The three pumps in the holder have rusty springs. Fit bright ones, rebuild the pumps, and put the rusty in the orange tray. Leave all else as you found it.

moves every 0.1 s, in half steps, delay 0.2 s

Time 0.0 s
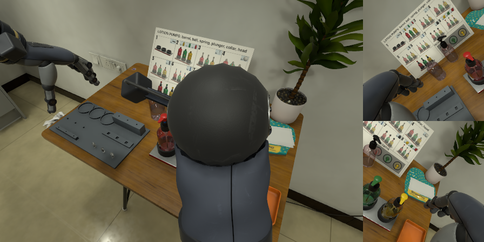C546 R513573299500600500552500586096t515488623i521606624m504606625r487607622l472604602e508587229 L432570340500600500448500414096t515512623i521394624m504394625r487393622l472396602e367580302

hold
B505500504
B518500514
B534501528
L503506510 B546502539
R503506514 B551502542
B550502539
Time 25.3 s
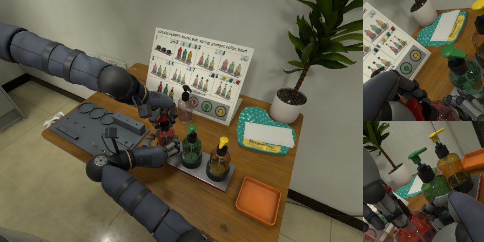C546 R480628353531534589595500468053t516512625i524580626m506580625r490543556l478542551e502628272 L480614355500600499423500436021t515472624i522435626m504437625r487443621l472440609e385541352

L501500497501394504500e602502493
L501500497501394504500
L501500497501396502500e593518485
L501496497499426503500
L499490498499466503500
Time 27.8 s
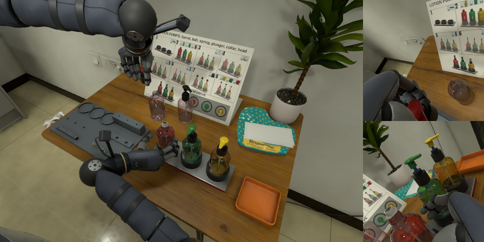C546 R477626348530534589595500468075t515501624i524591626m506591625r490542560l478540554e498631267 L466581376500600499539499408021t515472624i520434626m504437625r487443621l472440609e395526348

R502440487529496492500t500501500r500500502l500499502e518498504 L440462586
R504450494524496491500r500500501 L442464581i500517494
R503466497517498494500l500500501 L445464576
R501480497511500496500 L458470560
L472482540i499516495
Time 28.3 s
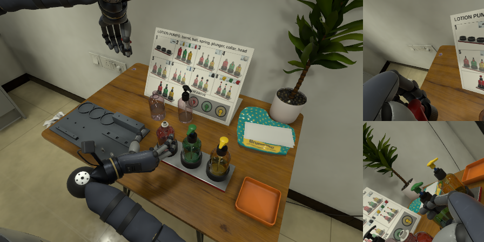C546 R476612343530514595595500470073t515503624i524590626m506591625r490540565l478539559e499632265 L450571398500600499539499408021t515472624i521434626m504437625r487443621l472440609e383525347

L486492520
L496496506
hold
hold
hold
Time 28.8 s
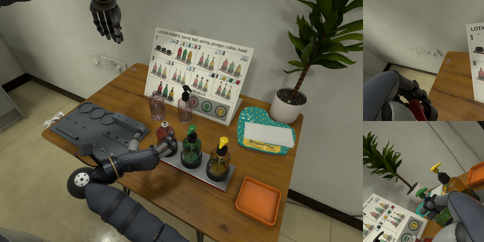C546 R476610343530509595595500470072t515503624i524590626m506591625r490541566l478539559e500631265 L443566408500600499539499408021t514472624i522435626m504437625r487443621l472440609e381525347

hold
Ri499500500 L500500500
Rt500498500i498503500m500492498
Rt500493501i495509500m499470486
Rt500488500i493513499m499459468 Lt504479493
Rt500488499i493511498m500465457
Rt500492498i496506498m501483468
Rm501495485
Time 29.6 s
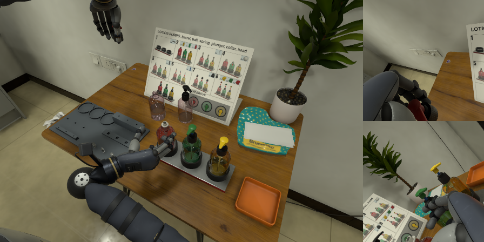C546 R476610343530509595595500470070t515496625i519600626m505560610r490541566l478539559e500631265 L443566408500600500539500408021t514472624i522435626m504437625r487443621l472440609e381525347

Rm501499494
Rm500500495
hold
hold
hold
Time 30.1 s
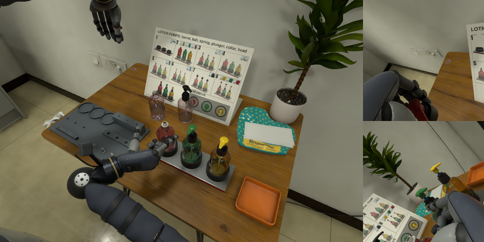C546 R476610343530509595595500470071t515488623i515604624m506543576r490541566l478539559e500631265 L443566408500600500539500408021t515472624i522434626m504437625r487443621l472440609e381525347

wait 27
Lt504480494i499517494
hold
hold
hold
hold
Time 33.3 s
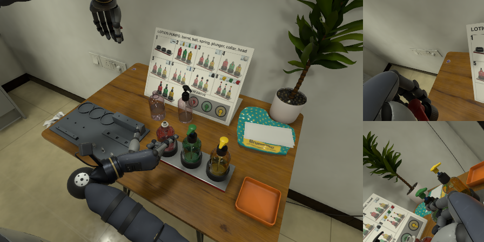C546 R476610343530509595595500470071t515488623i515604624m506543574r490541566l478539559e500631265 L443566408500600500539500408021t516472624i522435626m504438625r487443621l472440609e381525347

hold
R501500502t500509501i500496501
R501500504t500517501i500488501
R505502509i500488501e507496508
R507506512t500513500i500492499e513494512
R508506516t500514500i500491499e514492514
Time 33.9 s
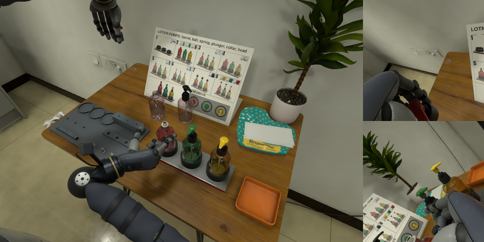C546 R476610343530509595595500470054t515500624i515594626m506543574r490541566l478539559e500631265 L443566408500600500539500408021t516472624i522435626m504438625r487443621l472440609e381525347

R509506518t500515501i500489500e514492514
R510506522t500513500i500488500e512490517
R511504524t500509500i500488500e513490519
R510502526t500501500i500493500e511488519 Lt502479494
R507502525t500501500i500495500e509488518
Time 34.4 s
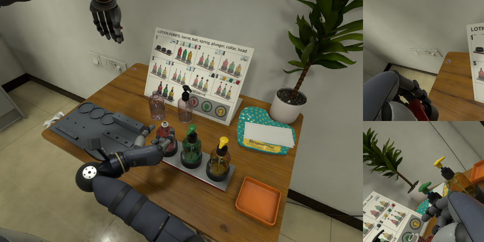C546 R479611348530508595595500470026t515520625i515578625m506543574r490541566l478539559e503629269 L443566408500600500539500408021t516472624i522435626m504438625r487443621l472440609e381525347

R505500519e505492513
R504500511t500504499i500495499m500500498r500500498l501500498e503496508
R502500506t501501500i500498500m500500501r500499500l501500500
Rt500504499i500496499m500500499r500500499l500500499
Rt500501500i500499500m500500501r500500501l500500501
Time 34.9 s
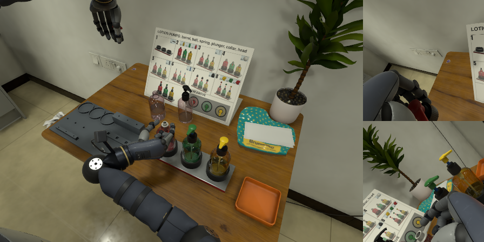C546 R480612353530509595595500470019t515523624i516570625m506543573r490540565l479539559e505627274 L443566408500600500539500408021t515473625i522435626m504438625r487443621l472440609e381525347

Rt500503500i500497500m500500498r500501499l500500499
Rt500503501m500500501r500500501l500500501
Ri500497500
Rt500504500i500496500
Rt500505500
Rt500505500i500496500
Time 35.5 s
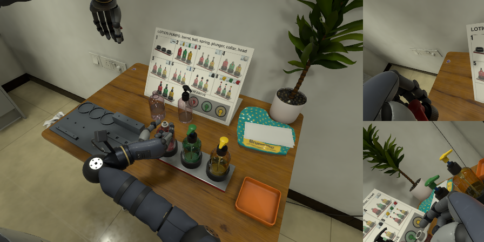C546 R480612353530509595595500470012t515528625i516567625m506543574r490540566l478539559e505627274 L443566408500600500539500408021t515473625i522435626m504438625r487443621l472440609e381525347

Rt500504500i500496500
Rt500505500i500496500
Rt500505500i500496500
Rt499500500i500495500
Rt500502499i500499499
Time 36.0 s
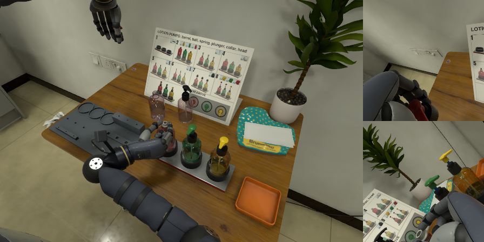C546 R480612353530509595595500470004t516534625i516562625m506543574r490540566l478539560e505627274 L443566408500600500539500408021t515473625i522435626m504438625r487443621l472440609e381525347

Rt500506498i501496498m500500499r500500499l501500499
Rm500500497r500500497l501500497
Ri500496499
Rt499504499m500500497r500500497
Rt499503499i500497499
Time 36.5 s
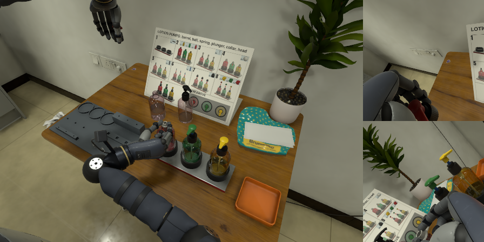C546 R480612353530509595595500470001t516535624i516560625m506543572r490540564l479539558e505627274 L443566408500600500539500408021t515473625i522435626m504438625r487443621l472440609e381525347

Rt500501500i501499500m500500501r500500501
Rt500499500i500501500l500500501
Rt500498500i500502500
Rt500497500i500504500
Rt500496500
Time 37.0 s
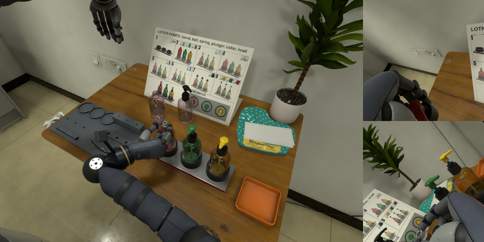C546 R480612353530509595595500470003t516534625i516561625m506543572r490540563l479539557e505627274 L443566408500600500539500408021t515473625i522435626m504438625r487443621l472440609e381525347

Rt500497500i500502500
Rt500497500m500500501r500500501l500500501
Rt499498500i499500500r500500502
Rt499498500i499501500m500500502l500500502
R501498502
hold
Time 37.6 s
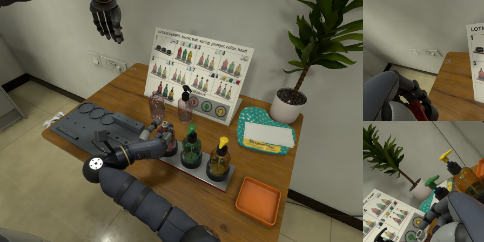C546 R480612353530509595595500470009t516529625i516564625m506543573r490540565l479539558e505627274 L443566408500600500539500408021t515473625i522435626m504438625r487443621l472440609e381525347

hold
Rt500505500i500497500
Rt500506500i500496500
Rt500506500
Rt500505500i500496500
Rt500505500i500496501
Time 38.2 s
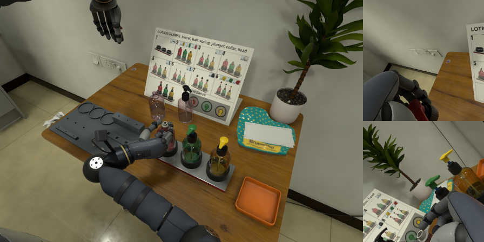C546 R480612354530509595595500470006t515532625i516563625m506543574r490540566l479539560e505626274 L443566408500600500539500408021t515473625i522435626m504438625r487443621l472440609e381525347

Rt499506499i500498500
Rt500503499i501497499
Rt500505498i501494498m500500498r500500498l500500498
Rt500504498i501495498m500500497r500500497
Rt500506498i501494498m500500497l501500497
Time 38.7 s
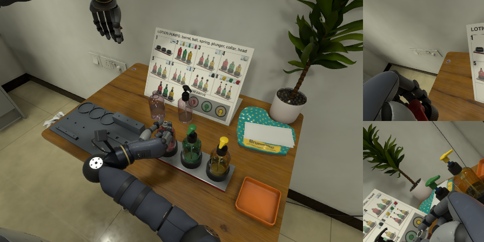C546 R480612354530509595595500470001t515536625i515561626m506543574r490540566l479539560e505626274 L443566408500600500539500408021t515473625i522435626m504438625r487443621l472440609e381525347

Rm500500497r500501498l501501498
hold
Rm500500498r500501498l500501498
hold
R500496500
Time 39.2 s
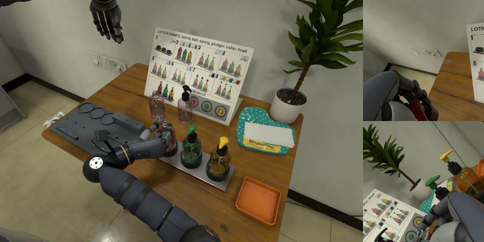C546 R480612354530509595595500470001t515536624i516560625m506544570r490541562l479540556e505626274 L443566408500600500539500408021t515473625i522435626m504438625r487443621l472440609e381525347

R500488500
R500472500500498500500
R500456500500496500500
R502436499500494500500
R502420499500492500500
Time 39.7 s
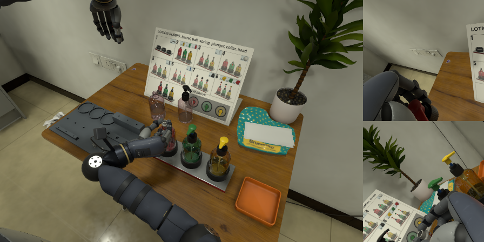C546 R480609354529509595596500471001t515536624i516560625m506544569r490541561l479540555e505626275 L443566408500600500539500408021t515473625i522435626m504438625r487443621l472440609e381525347

R502410499500492500500
R502404499500490500500e507472536
R505410502497488499500e511468536 Lt504479493m500504499
R510422505492486495500e518468532
R520446514480480486500e528480518
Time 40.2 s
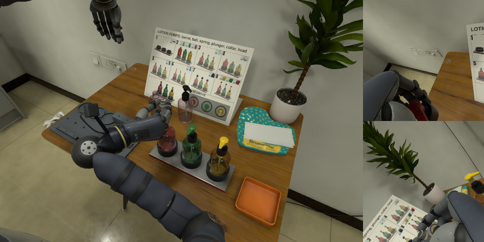C546 R480588354522509597598500478001t515536624i516560625m506544569r490541561l479540555e507621281 L443566408500600500539500408021t515473625i522435626m504438625r487443621l472440609e381525347

R532470523469474479500t502506499i500495499m500500499e526498497
R540490528459472475500e529504487
R541502532454470472500e545492494
R544506533453468470500e559478504
R545510530453466470500e565472504
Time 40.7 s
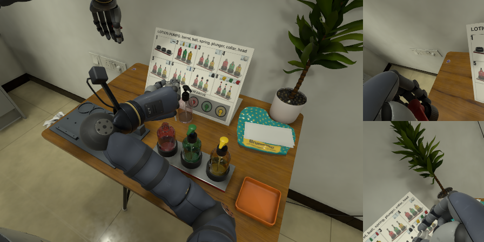C546 R486576358505530595599484499001t516536625i516560626m506544568r490541561l479540555e513617284 L443566408500600500539500408021t516472624i522435626m504438625r487443621l472440609e381525347

R547514523456462472500e571472495
R550520514457460471500
R551526505458458473500
R553530500461456474500
R557534492461452474500
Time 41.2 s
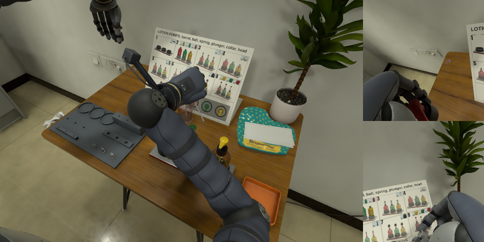C546 R498581364491567573585467541001t516536625i515560626m506544568r490541561l479540555e530611283 L443566408500600500539500408021t516472624i522435626m504438625r487443621l472440609e381525347

R560538484463450475500
R563540475466450476500e581468443
R566544465468448477500
R567548456471446479500t499506498i501494498r499500499 Lt502479493i498517494m501504498
R566552446473444480500
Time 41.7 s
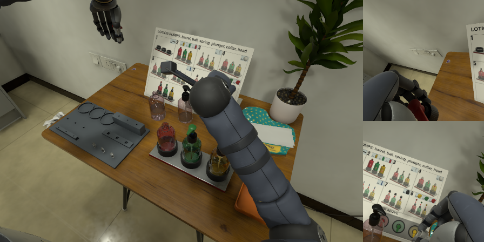C546 R513592360485591539550473582001t516536625i515560626m506544568r490541561l479540555e551603272 L443566408500600500539500408021t516472624i522435626m504438625r487443621l472440609e381525347

R562552437476444481500
R560552431479442482500
R555552424482440485500
R552552419485438488500
R546550415490436489500
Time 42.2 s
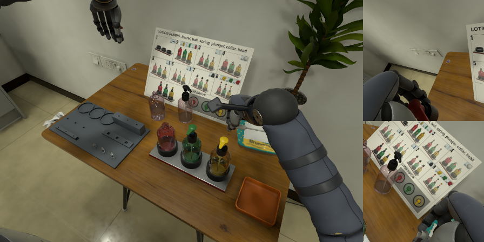C546 R530605344491599510498490599001t515536625i516560625m506544568r490541560l479540555e567596250 L443566408500600500539500408021t515472624i521435626m504438625r487443621l472440609e381525347

R541550413495436491500
R531550410500436494500
R527552409503436497500
R522550413508436497500
R520546420508442499500
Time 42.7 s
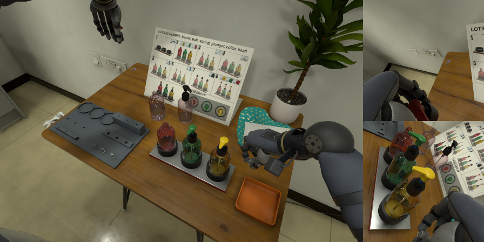C546 R542619321498600500443499582001t515536625i516560625m506544568r490541560l479540555e573588227 L443566408500600500539500408021t515472624i521435626m504438625r487443621l472440609e381525347

R514534439506456500500
R507522461504472499500
R502510482 Lt501480494
R501504496498496501500t502506499
hold
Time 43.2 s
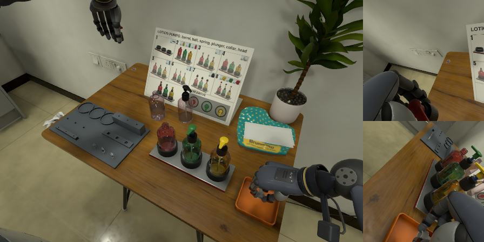C546 R546629303499600506413496550001t515536625i516560625m506544568r490541560l479540555e574581213 L443566408500600500539500408021t515472624i521435626m504438625r487443621l472440609e381525347

hold
hold
Re494518500
Rt500506498e487536500
Re484544502
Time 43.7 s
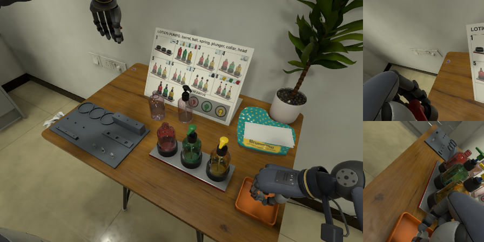C546 R547630303499600505412496548001t516536625i516560625m506544568r490541560l479540555e574581213 L443566408500600500539500408021t514472624i521435626m504438625r487443621l472440609e381525347

Re482546502
R499502498e482542502 Lt503479494
R499508496503500497500e483532495
R499516496509500495500e486520484
R498528494516500492500e486510469
